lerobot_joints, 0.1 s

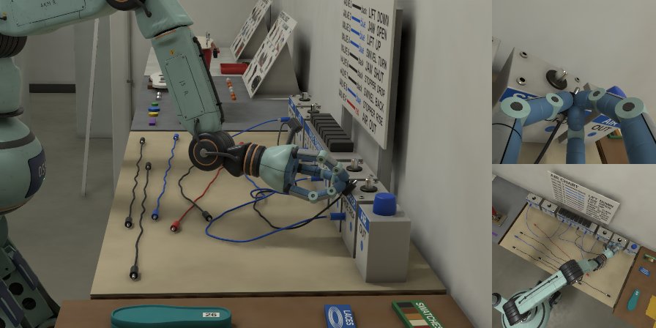R joints 29 60 89 -9 -59 87, 670 -362 908, 92 -37 -13, -35 -92 17, 2, tips 0 -10 145, 8 4 144, -5 6 143. Torso joints 280. Base. Camera 401 -1763 1344, 7 96 -28, 100 -6 2
{"j1.pos": 29.0, "j2.pos": 60.0, "j3.pos": 88.9, "j4.pos": -8.7, "j5.pos": -58.8, "j6.pos": 87.4, "grip.pos": 2, "thumb_x.pos": 0.0, "thumb_y.pos": -9.9, "thumb_z.pos": 144.5, "index_x.pos": 8.5, "index_y.pos": 4.0, "index_z.pos": 144.0, "middle_x.pos": -5.4, "middle_y.pos": 5.8, "middle_z.pos": 142.8, "t1.pos": 280.0, "forward.pos": 0.0, "left.pos": 0.0, "turn_left.pos": 0.0}

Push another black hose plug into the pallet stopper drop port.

{"j1.pos": 31.4, "j2.pos": 60.9, "j3.pos": 87.5, "j4.pos": -17.5, "j5.pos": -59.7, "j6.pos": 86.5, "grip.pos": 2, "thumb_x.pos": 0.0, "thumb_y.pos": -10.1, "thumb_z.pos": 144.5, "index_x.pos": 7.0, "index_y.pos": 4.2, "index_z.pos": 143.9, "middle_x.pos": -8.3, "middle_y.pos": 4.6, "middle_z.pos": 143.6, "t1.pos": 280.0, "forward.pos": -0.1, "left.pos": 0.0, "turn_left.pos": 0.0}
